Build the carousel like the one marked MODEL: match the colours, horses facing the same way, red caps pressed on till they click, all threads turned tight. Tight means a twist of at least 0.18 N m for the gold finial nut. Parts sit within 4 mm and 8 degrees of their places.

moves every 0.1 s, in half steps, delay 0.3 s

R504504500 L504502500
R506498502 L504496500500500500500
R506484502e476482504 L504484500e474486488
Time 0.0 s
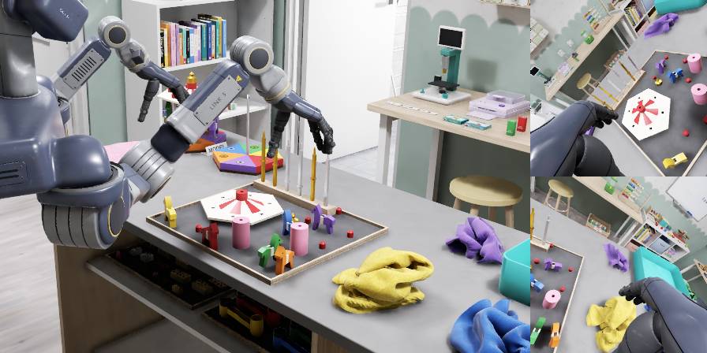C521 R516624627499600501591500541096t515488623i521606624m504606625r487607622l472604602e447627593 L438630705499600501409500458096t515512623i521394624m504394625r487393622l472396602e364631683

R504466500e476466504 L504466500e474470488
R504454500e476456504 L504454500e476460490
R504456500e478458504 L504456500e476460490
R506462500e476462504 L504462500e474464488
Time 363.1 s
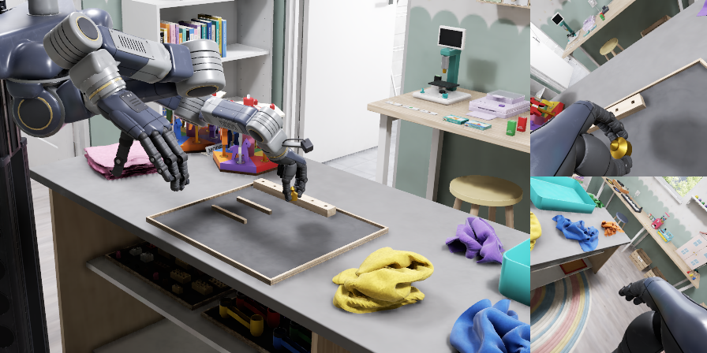C521 R453605536502600500593498463096t515488623i521606624m504606625r487607622l472604602e473579601 L518678706500600500448500415022t514472624i524436626m506434625r490457556l478459551e458636743

L481466592500464502500e467452570
L481466592500466500500e467426578
L479464592502466502500e461424574
L479464592500464502500e457428564
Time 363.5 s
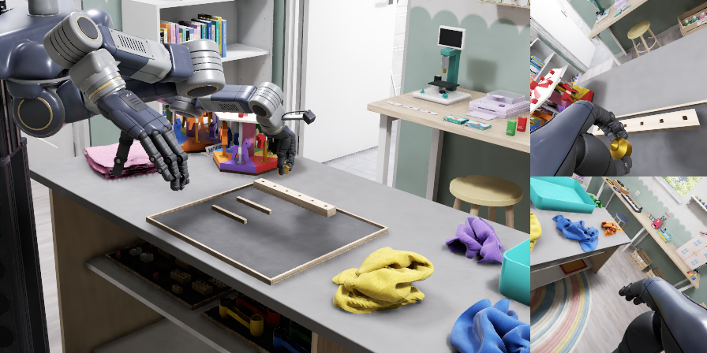C521 R453605537502600500593498463096t515488623i521606624m504606625r487607622l472604602e473579601 L512668726500600500471500404022t514472624i524436626m506434625r489457556l478459551e453633752

L481464592500464502500e449436559
L481464592500466502500e445442553
L481464592500466500500e443448547
L481464592500464500500e442448543
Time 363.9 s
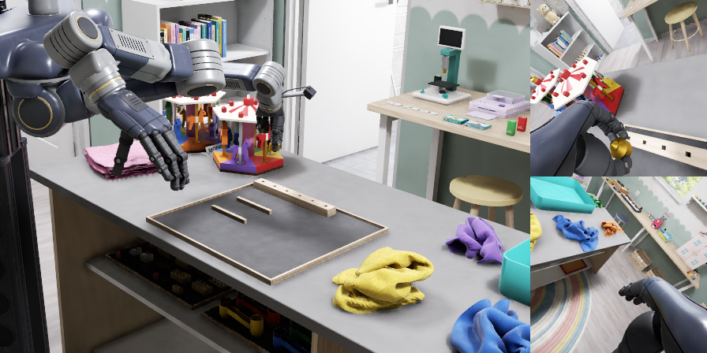C521 R453605537502600500593498463096t515488623i521606624m504606625r487607622l472604602e473579601 L507659747500600500498500400022t514472624i524436626m506434625r489457556l478459551e448617765

L481464592500464502500e442436539
Re492476472 L481464592500466502500e444420533
L481464592500466500500e446416527
L481466594500464500500e448418519
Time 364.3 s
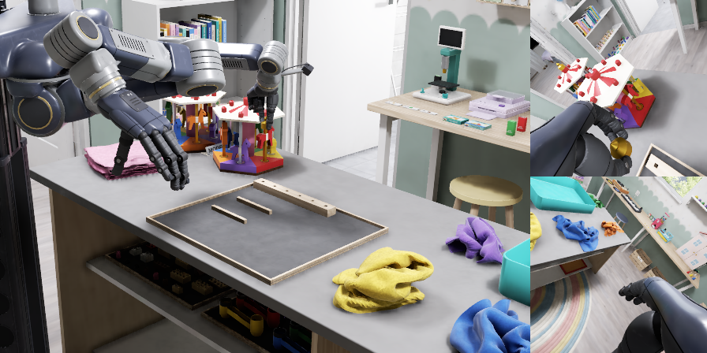C521 R453605537502600500593498463096t515488623i521606624m504606625r487607622l472604602e473579601 L501650768500600500526500403022t514472624i524436626m506434625r489457556l478459551e442605772

L481470594500464500500e452418511
L483480594500466500500e460442510
L483492596500466500500e468468510
L485500594500466500500e474486510
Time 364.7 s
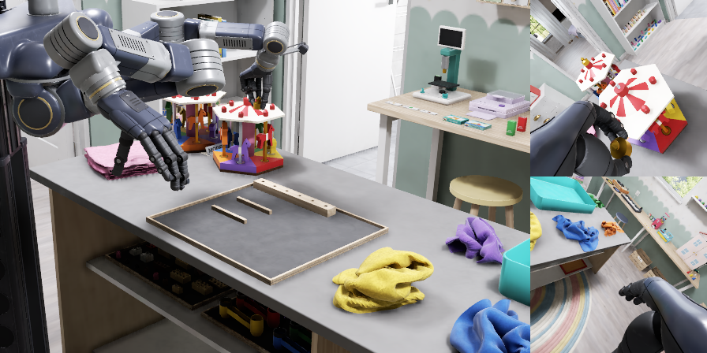C521 R453605537502600500593498463096t515488623i521606624m504606625r487607622l472604602e473579601 L495642789500600500551500414022t514472624i524436626m506434625r489457556l478459551e438589774

L487504588502468500500e482500510
L493506574502474500500e484502508
L497504556502482498500e482496512
L502502532502490500500
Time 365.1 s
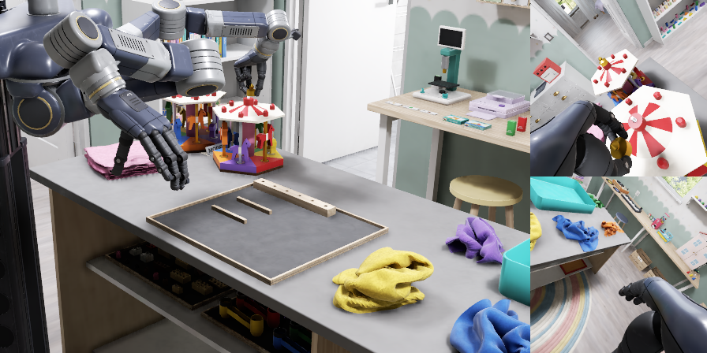C521 R453605537502600500593498463096t515488623i521606624m504606625r487607622l472604602e473579601 L490639810500600499572499431022t514472624i524436626m506434625r489457556l478459551e440584772

L506502512
hold
hold
hold
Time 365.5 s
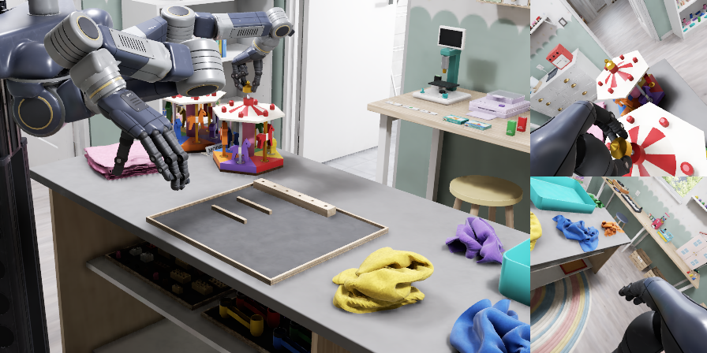C521 R453605537502600500593498463096t515488623i521606624m504606625r487607622l472604602e473579601 L487640821500600500581500442022t514472624i524436626m506434625r489457556l478459551e446588769

Le452490527
Le454506531
Le454514531
Le452512529
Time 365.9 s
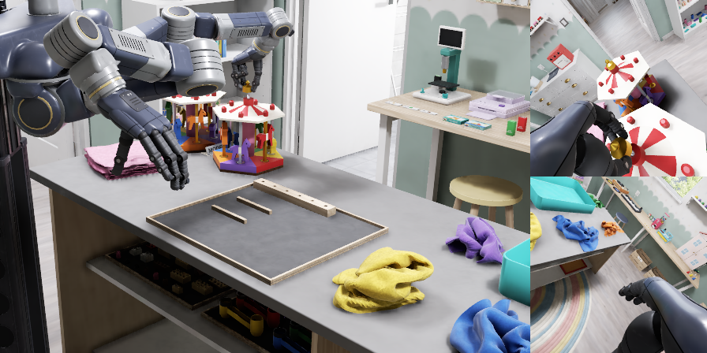C521 R453605537502600500593498463096t515488623i521606624m504606625r487607622l472604602e473579601 L487640821500600500581500442022t514472624i524436626m506434625r489457556l478459551e446588769

L510502504e454516527
Le460518528
Le460522528
Re492476472 Le460524526
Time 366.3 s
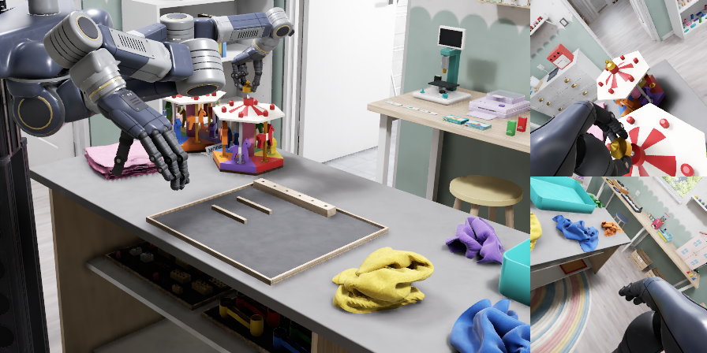C521 R453605537502600500593498463096t515488623i521606624m504606625r487607622l472604602e473579601 L487640821500600500581500442022t514472624i524436626m506434625r489457556l478459551e445593770

Le460522524
hold
hold
L510508504
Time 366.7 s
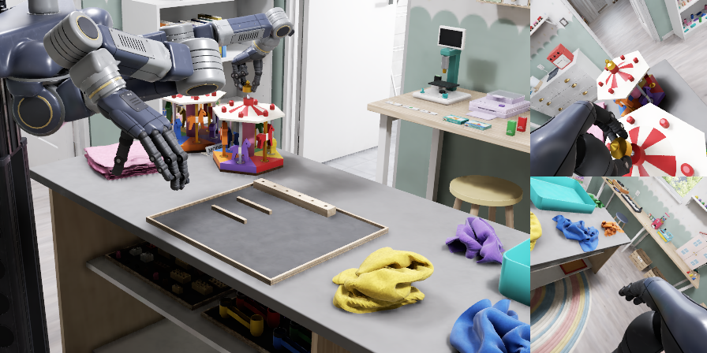C521 R453605537502600500593498463096t515488623i521606624m504606625r487607622l472604602e473579601 L487640821500600500581500442022t514472624i524436626m506434625r489457556l478459551e446598770

L512514506
L512518504
L510520504
L510516504
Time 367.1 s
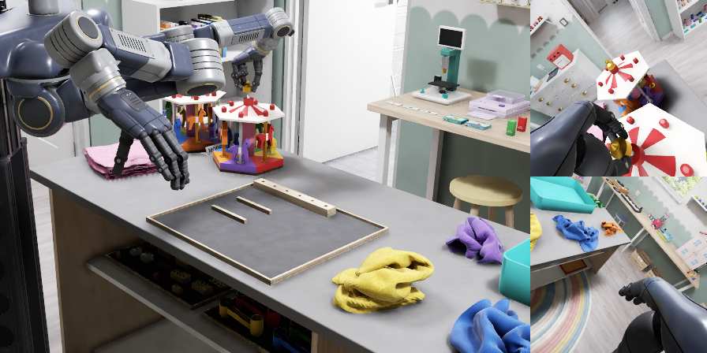C521 R453605537502600500593498463096t515488623i521606624m504606625r487607622l472604602e473579601 L487640821500600500581500442022t514472624i524436626m506434625r489457556l478459551e446600770

L508514504
hold
hold
L506504502498536500500
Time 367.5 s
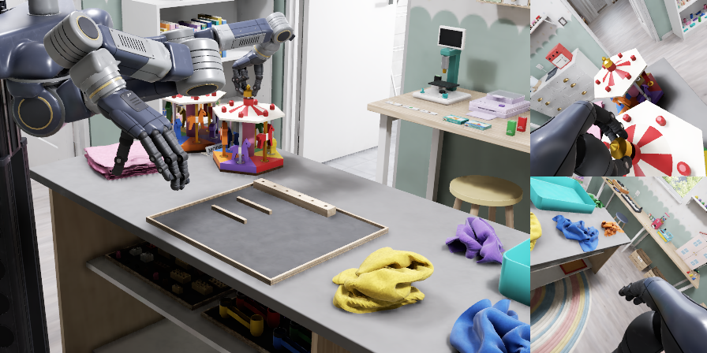C521 R453605537502600500593498463096t515488623i521606624m504606625r487607622l472604602e473579601 L487643821500600500581500442022t514473624i524437626m506434625r489457556l478459551e446601769

L504502500498574502500
L502502498498588502500
L504502498498592500500
L504502498500596500500e360516536
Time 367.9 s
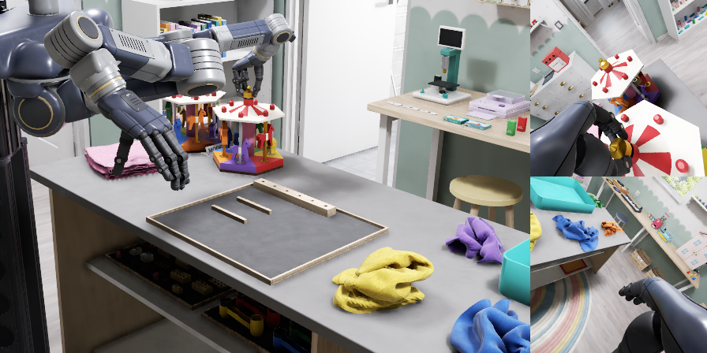C521 R453605537501600500593498463096t515488623i521606624m504606625r487607622l472604602e473579601 L488644822500600500574500433021t515472624i524438626m506434625r489457556l478459551e442603772

L502502496500596500500
L502504496500596500500e374512517
L502502498500596500500
L502502496500598500500
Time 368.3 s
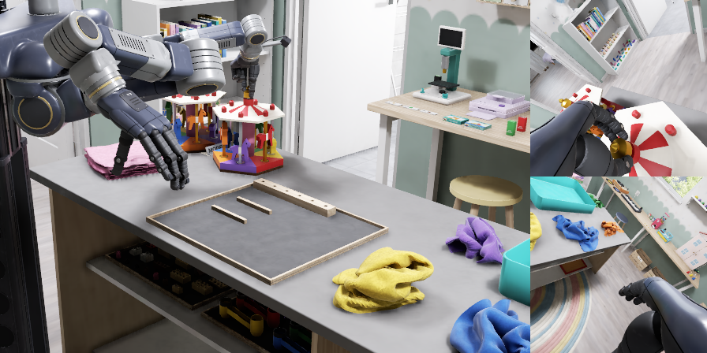C521 R453605537502600500593498463096t515488623i521606624m504606625r487607622l472604602e473579601 L488644821500600500514500401021t516472624i524438626m506435624r489457556l478459551e421608780

L502502496498596500500t498489497i499508497m501504499l500499500
L500502498500594500500e432518493
L500502500500594500500
L500502500500592500500
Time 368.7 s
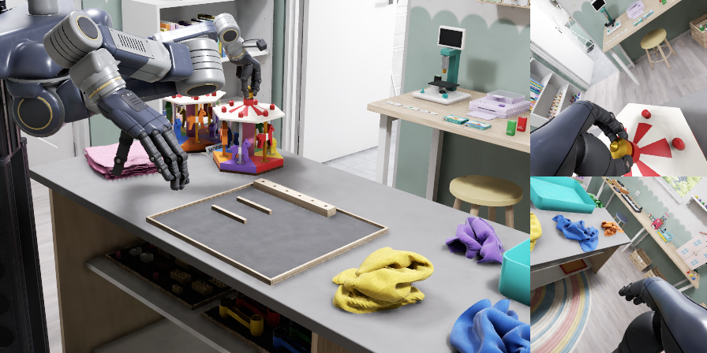C521 R453605537502600500593498463096t515488623i521606624m504606625r487607622l472604602e473579601 L488644820499600500444500417021t516472624i524437626m506434625r489457556l478459551e404611782

L500502500500592498500
L500502500498592500500e518486502
L502502502500594500500
L504502502500570498500t502489497
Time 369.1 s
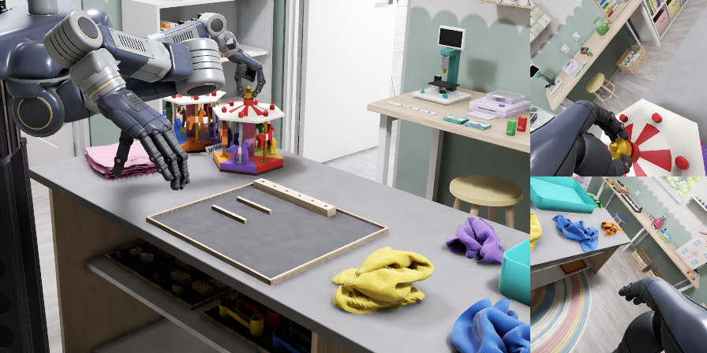C521 R453605537502600500593498463096t515488623i521606624m504606625r487607622l472604602e473579601 L487644820499600501403499474021t514472624i524438625m507434625r489457556l478458551e402614781

L504502500500532498500
hold
Lt501490498i499505499m500503499
hold
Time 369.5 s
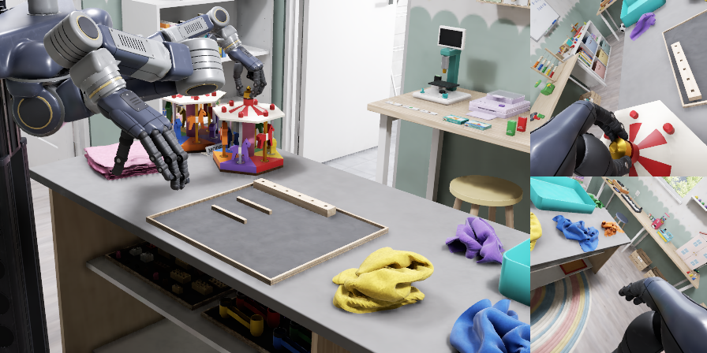C521 R453605537502600500593498463096t515488623i521606624m504606625r487607622l472604602e473579601 L487644820500600500407500537021t514472624i524439625m507434625r489457556l478458551e415609781

L506502502500496502500t501495499i499502499m500502499
L506502504500490502500t500500499i500500499m500501500
L506502504500492500500t500502500i500498500m500498500
L504502504t500502500i500497500m500497500
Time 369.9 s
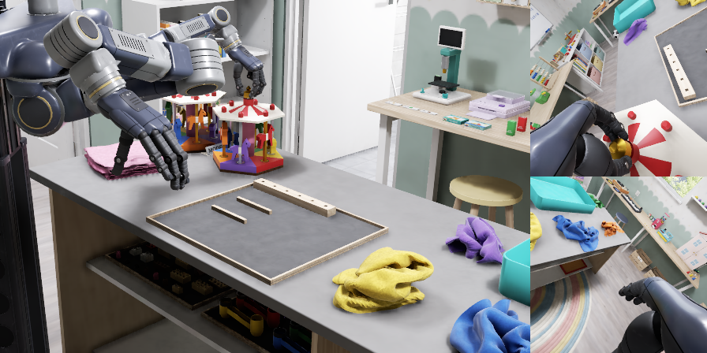C521 R453605537502600500593498463096t515488623i521606624m504606625r487607622l472604602e473579601 L487644820501600501408500540021t514472624i524439625m507434625r489457556l478458551e416609781

L504502504500472500500t500503500i500496500m500495500
L504502502500432500500t500505500i500492500m500495500r500501502l501501502e396526505
L502502500500410500500r501503504l500501503
L502504498500406500500t501502500i500494500r501502506l500501503e420540491
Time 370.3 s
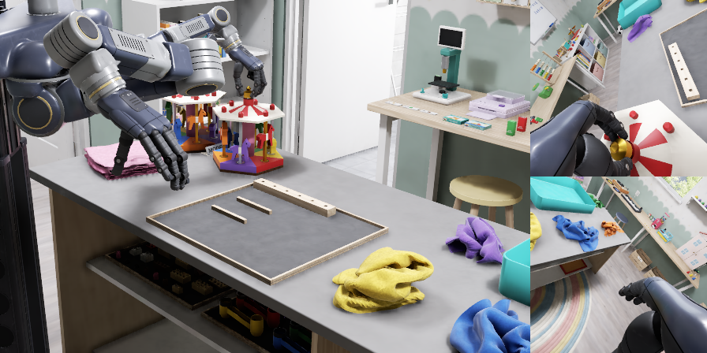C521 R453605537502600500593498463096t515488623i521606624m504606625r487607622l472604602e473579601 L487644820500600501407500536025t514475624i524437625m507433625r489457556l478458551e415609781

L506502498500404500500r500500504l501502506e458558484
L508500500500402500500r500500503e480548486
L506500500500402500500r500500502l501500503
L504502500500400500500r500500502l500500502
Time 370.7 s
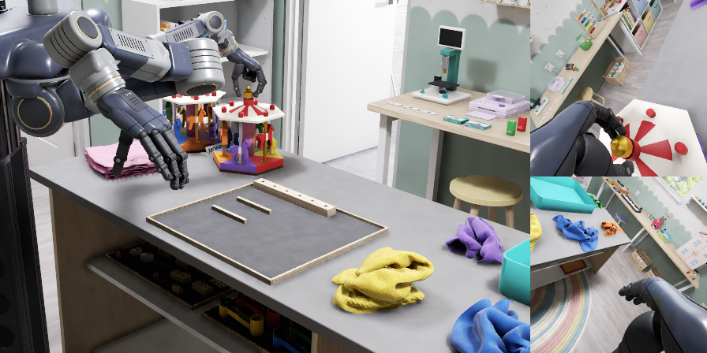C521 R453605537502600500593498463096t515488623i521606624m504606625r487607622l472604602e473579601 L487644820499600501403499476036t514479624i524429625m507428625r490460560l478459553e402616781

L504502500500398500500t500495500i500504500m500504500r500500503l500500502
L504502500500396500500e538480502
L504504502498396502500m500504500
L504502502498398502500t500496500i500504500m500504500
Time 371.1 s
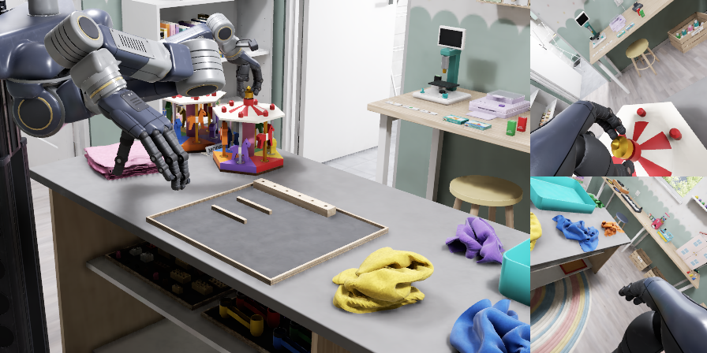C521 R453605537502600500593498463096t515488623i521606624m504606625r487607622l472604602e473579601 L487644820500600500446500416036t515479624i524428625m507428625r490459563l479460558e407621779

L506502500498398502500t500497500m500504500
L506502500498396502500t500501500i500504500m500504500e568466483
L506504500500412502500i500504500m500504500
L508502500500454502500t500499500i500499500m499500500
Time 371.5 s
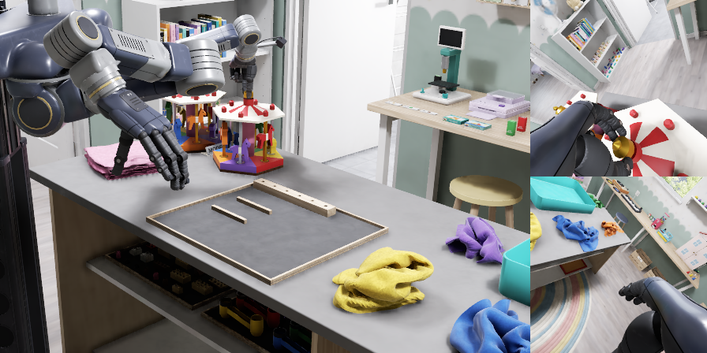C521 R453605537502600500593498463096t515488623i521606624m504606625r487607622l472604602e473579601 L487644821500600500521500402027t515474624i524432625m507432625r490459566l478461560e424617777

L506502500500504502500t501493499i499501500m499501499l501500499
L506502500500556500500t501489498i499503499m499503498r500500497l501500497
L504502500498592500500t501492498m500503499e369538549
L504502500498604500500t500493498m500504499r500500497
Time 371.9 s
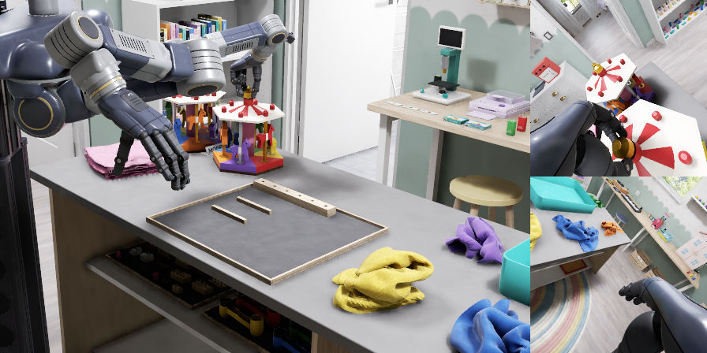C521 R453605537502600500593498463096t515488623i521606624m504606625r487607622l472604602e473579601 L487644821500600500572500431025t515475624i524435625m507435625r490459566l478461560e442610771

L504502500500604500500t500492498i499505499r500500497l500500498e366528529
L504502498500604500500t499490498m500504499l500500498
L506502496500604500500t499489498i499506499m500505499r500500497l501500498
L506502498500604500500r500500497l501499498e398518503
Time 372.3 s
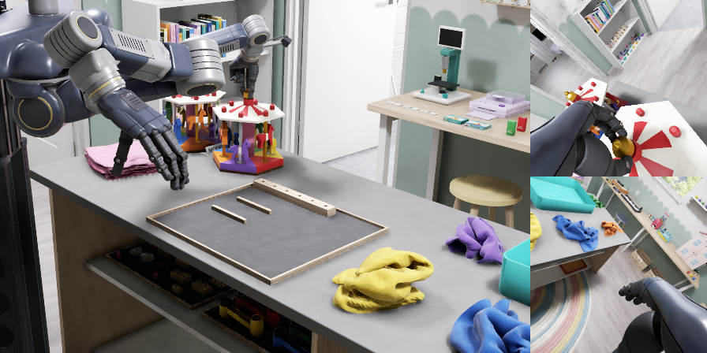C521 R453605537502600500593498463096t515488623i521606624m504606625r487607622l472604602e473579601 L487644821500600499522499402023t516472624i524434625m506435625r490459563l479461557e425616777

L504502498498604500500t499491498i499507498m500506498l500499498
L504502498498602500500r500499497l500500498
L504504498498600498500l500500498
L504502496498598498500
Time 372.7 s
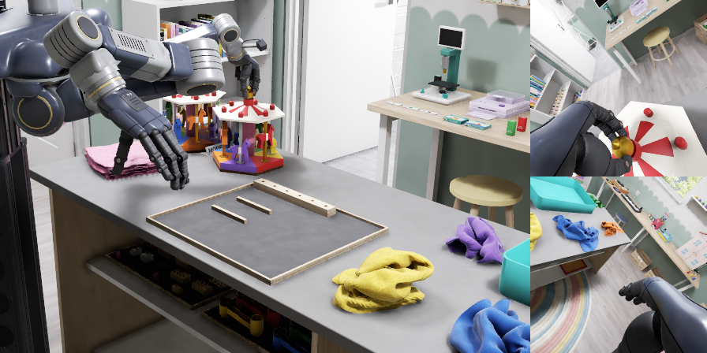C521 R453605537502600500593498463096t515488623i521606624m504606625r487607622l472604602e473579601 L487644821499600500446500416022t515471624i524434626m506435625r490460560l479460555e407621779

L504502496500598500500
L504502498498596500500r499499499l500499499e522464508
L504502498498590500500
L504502498498560500500
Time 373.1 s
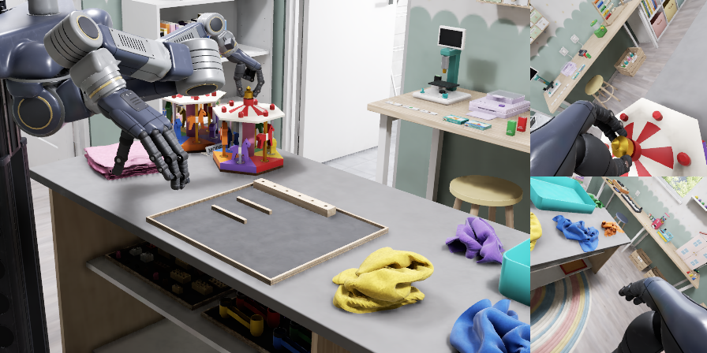C521 R453605537502600500593498463096t515488623i521606624m504606625r487607622l472604602e473579601 L487644821499600501403499477022t515471624i524434625m505435625r490459557l479460552e405621779

L504502498498524500500
hold
hold
L504502498498494500500t501491498i500504499m501505498r500499499l500499500
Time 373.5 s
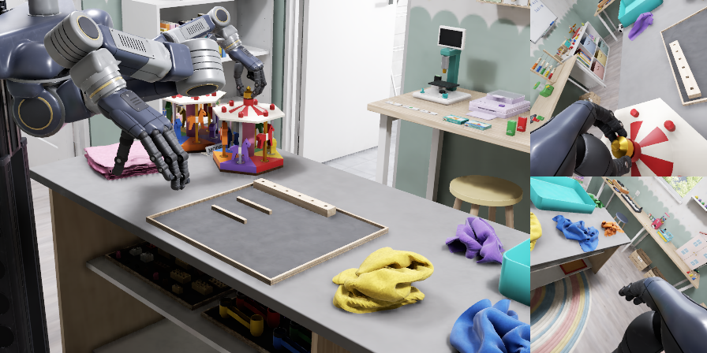C521 R453605537502600500593498463096t515488623i521606624m504606625r487607622l472604602e473579601 L487644821500600501407499537022t514472624i524434625m505435625r490458556l478459551e418612780

L504502498498490500500t501496499i500502499m500502499
Lt500501500i500499500m500499500r500501500l500501500
L504502498498490502500t500502500i500498500m500498500r500501500l500501500
L504502498498458502500t501503500i500497500m500497500
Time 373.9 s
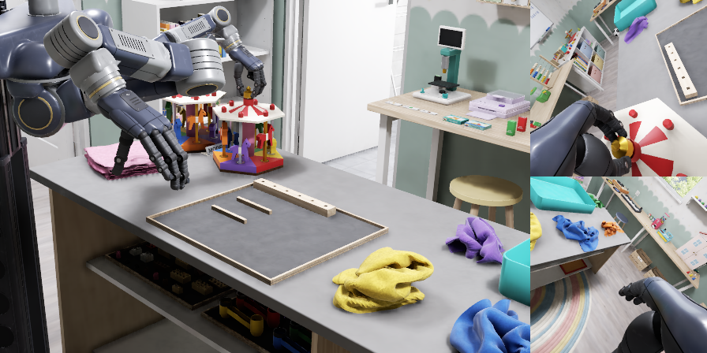C521 R453605537502600500593498463096t515488623i521606624m504606625r487607622l472604602e473579601 L487644821501600501408500538022t513472624i524435625m506435625r490458556l478459551e418612780

L504502498498422500500t501504500i500496500m500496500
L504502498500406500500t501505500i500496500m500495500r500500503l500500502e418560487
L506502500500402500500t501504500i500497500r500501503l501501503e448560481
L508500500500398500500t501502500r500501507l501502504
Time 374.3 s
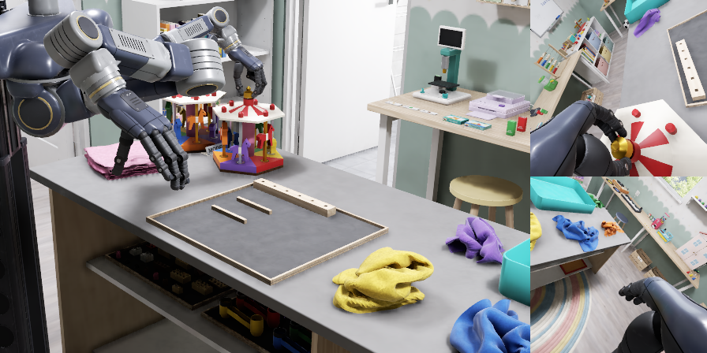C521 R453605537502600500593498463096t515488623i521606624m504606625r487607622l472604602e473579601 L487644820500600501403499523027t513474624i524433625m506433625r490459556l478459551e413615780

L506500500500398500500t501498500m501501500l501501505
L504502500500398500500t501494500i500504500m501505500r500500507l501501506
L504504500500396500500r500500504
L504502500500394500500t500495500m500505500e534488500
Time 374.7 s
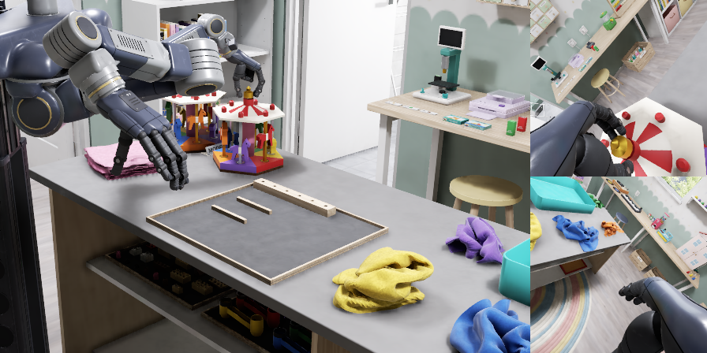C521 R453605537502600500593498463096t515488623i521606624m504606625r487607622l472604602e473579601 L487644820499600500413500450035t514479624i524429625m506428625r490460560l478460554e406626777

L506500502500394502500t500496500i500504500m500501500
L506502502498394502500t500496500i500499500
L506502502498394500500t501497499i499500500m500502499l500500499e562468493
L504502500500422502500t501493498i499502499m500504498r500500498l500499498
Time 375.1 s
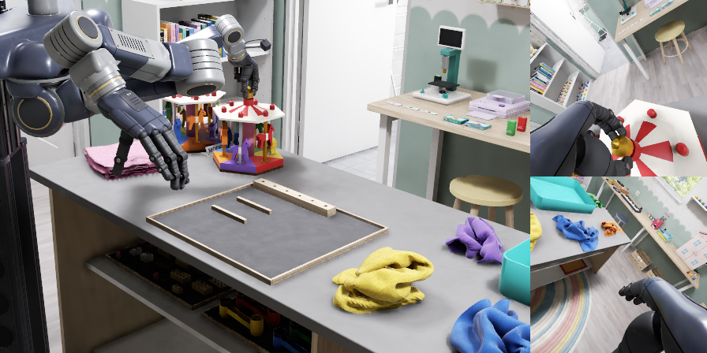C521 R453605537502600500593498463096t515488623i521606624m504606625r487607622l472604602e473579601 L487644820500600500475500403026t515473624i524432625m506432626r490460566l479461560e415625777

L504502500500466502500t501489497i499505499m500507498r500500497l501500497
L504502502500520502500t501491498i500504499m500504499
L504502502500572500500t501493499i500503500r500500497l501499497
L504502500500600500500t501493498r500500497l501500497e376536527
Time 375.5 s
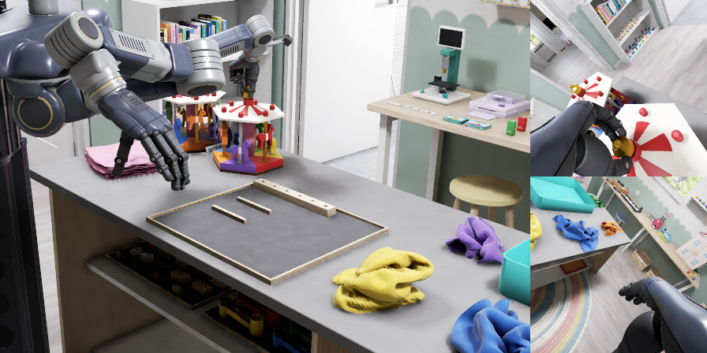C521 R453605537502600500593498463096t515488623i521606624m504606625r487607622l472604602e473579601 L487644820500600500545500411024t515472624i523432625m506434625r490460566l479461559e433619773

L506502500500608500500t501491497
L506504498500610502500t501490497i499504499m500503499r500500497l500500498
L506502498500610500500i499505499m500504499l500500498e400520505
L506502498498608500500t500492498i499504499m500503499r500499497
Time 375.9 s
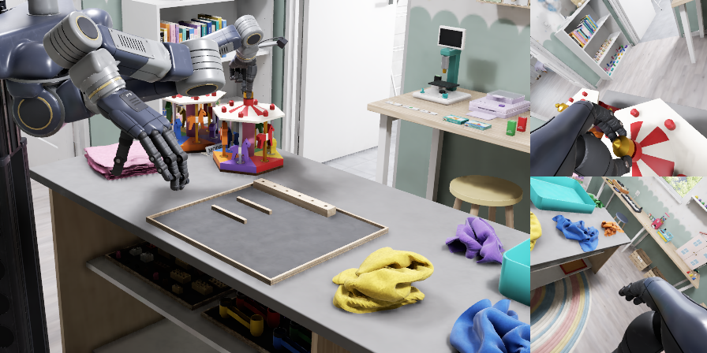C521 R453605537502600500593498463096t515488623i521606624m504606625r487607622l472604602e473579601 L487644821500600500505500400022t515472624i524433625m506435625r490460562l479460555e422623776

L506502496500606500500t500494499i500503499l500499498
L506502496500604498500t500493499i500504499
L504502496498602500500t501491498i500505499m500504499r500499498
L504502496500600500500l500499499
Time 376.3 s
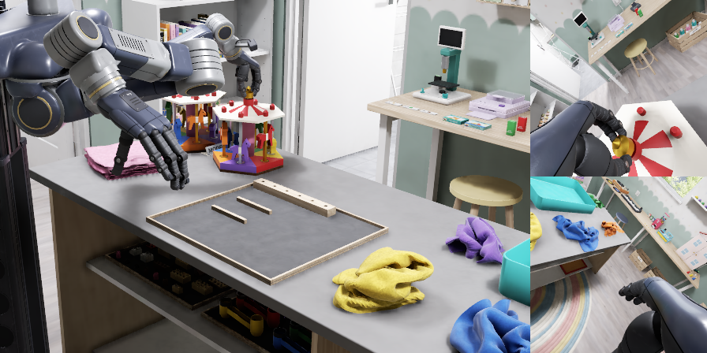C521 R453605537502600500593498463096t515488623i521606624m504606625r487607622l472604602e473579601 L487644821499600500429499429022t515471624i523433625m506435625r490460559l479461553e408626777

L504502496500596500500r499499499
L504502496498586500500r499499499l500499499
L504502496498554500500r499498499
Le482488506
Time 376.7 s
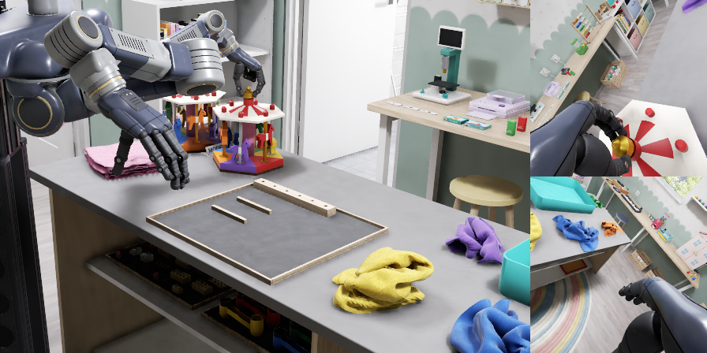C521 R453605537502600500593498463096t515488623i521606624m504606625r487607622l472604602e473579601 L487644821499600501400500499022t514471624i524433625m506435625r490459557l479459551e411622779

L504502496500504502500
Lt503489497
Lt502492498i500502499m500503499
L504502496500494502500t501497500i500501500m500501500
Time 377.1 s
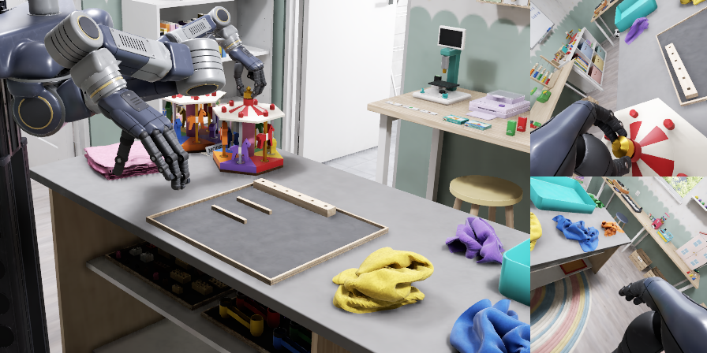C521 R453605537502600499593498463096t515488623i521606624m504606625r487607622l472604602e473579601 L487644821501600501408500539022t514472624i524434625m506436625r490457556l478458551e420613779

L504502496500490502500t500501500i500499500m500499500
Lt500502500i500497500m500497500
L502502498498490502500t501503500i500496500m500496500
L502504500498458502500t501503500i500495500m500495500
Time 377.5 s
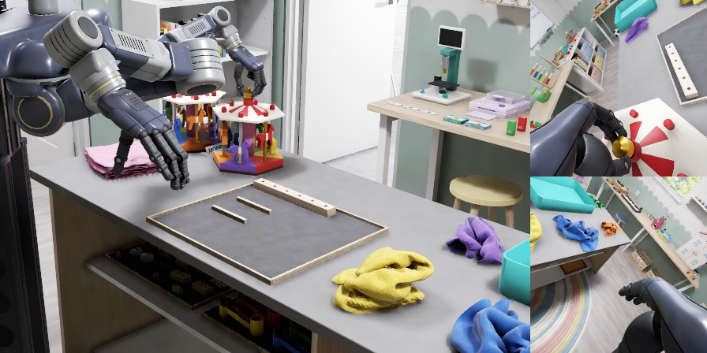C521 R453605537502600500593498463096t515488623i521606624m504606625r487607622l472604602e473579601 L487644821501600501408500538023t513472624i524434625m506436625r490457556l478458551e419614780

L502504500500422502500t502504500m500495500r500502504l500501504
L502504500500406500500l500501503e408554491
L504502500500402500500t501502500i500499500r500502507l501502506e436546487
L506502498500398500500r500500504l501501502
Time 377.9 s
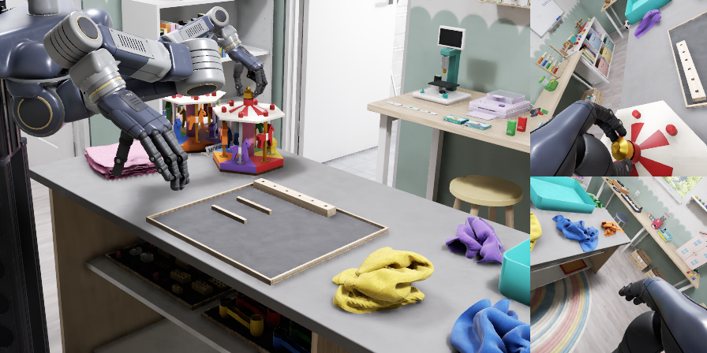C521 R453605537502600500593498463096t515488623i521606624m504606625r487607622l472604602e473579601 L487644820500600500403500522030t513476624i524430625m506431625r490457556l478458551e415617779

L506500500500394500500t500497500i500501500m500501500r500501506l501501505
L506502500500394500500t500494500i500504500m500505500
L506502500500394500500
L504502500498394500500t500495500i500504500m500505500
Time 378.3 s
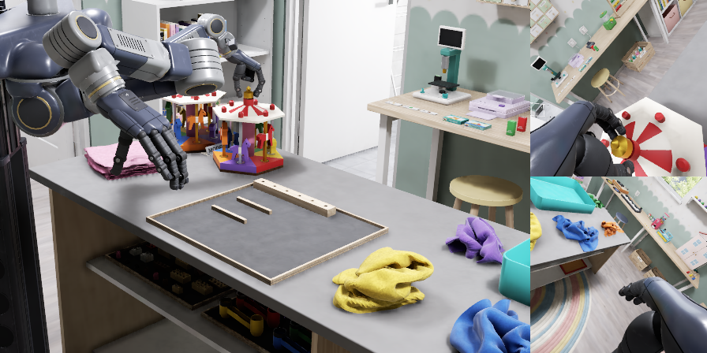C521 R453605537502600500593498463096t515488623i521606624m504606625r487607622l472604602e473579601 L487644820499600501413500450036t515479624i524428625m506428625r490459562l478460556e407627777

L504502502498394502500t500496500i500504500m500505500l500500501
L504502502500394502500t500496500i500504500m500505500
L504502500500394502500t501500500i500504500m500501500e560466493
L504502500500426502500t501497499i500501500m500502499
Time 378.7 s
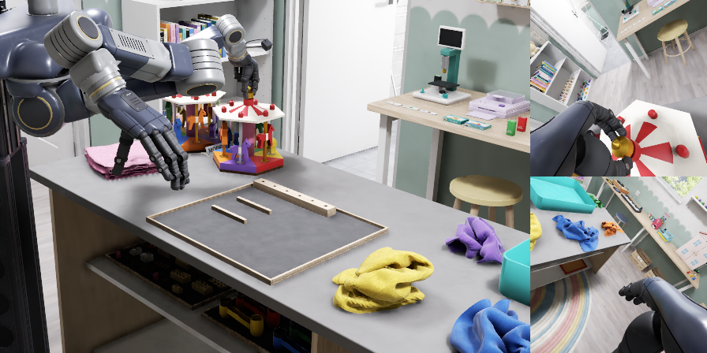C521 R453605537502600500593498463096t515488623i521606624m504606625r487607622l472604602e473579601 L487644820500600500476500403026t515473624i524432625m506433625r490460566l479461559e417627776

L506502500500470502500t502492498i499502499m500502499r500500499l501500499
L504502500498526500500t502488497i499503499m500504498r500500497l501500497
L504502500498578500500t502491498
L504502500500602500500t501491498i500504499r500500497e380538525
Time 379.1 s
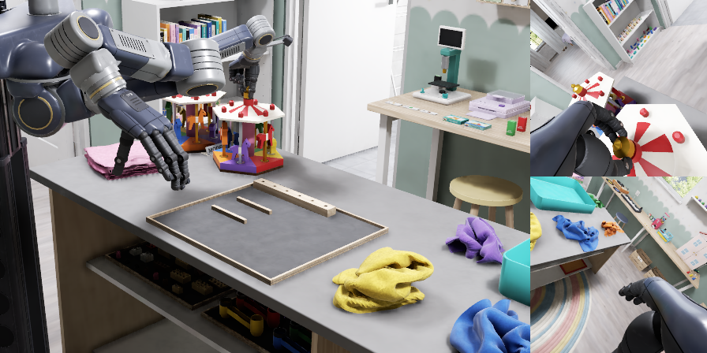C521 R453605537502600500593498463096t515488623i521606624m504606625r487607622l472604602e473579601 L487644821500600500546500411024t514474625i524435626m506435625r490460566l478461560e434620773

L504502500500606500500t500490498i499505499m500504499r500500497l501500498
L506502498500608500500i499506499l501499498
L506502498500608500500t499489497i499506498m500505498r500500497l501499498e406520505
L506504498500606500500t499490497m500505498r500499497l500500498
